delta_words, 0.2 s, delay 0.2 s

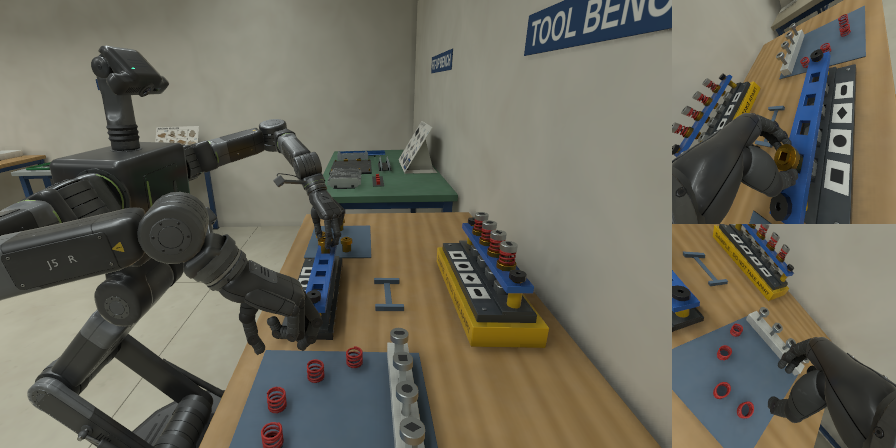R -93 339 438, 0 100 0, 97 0 22, 44, tips 15 17 124, 24 76 125, 7 76 125, -10 41 66, -21 40 59. L -46 403 955, -1 100 -2, -58 1 82, 32, tips 15 -24 124, 24 -71 125, 6 -71 125, -10 -43 56, -22 -41 51. Base. Camera 1359, -1 35 94, 100 4 0

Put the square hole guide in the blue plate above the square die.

R right 0 close 1t500500500i500500500m500500500r500500500l500500499 L down 1 tipaway 0 close 15t503474492i498515496m500512496r500500500l501501501 B500500500
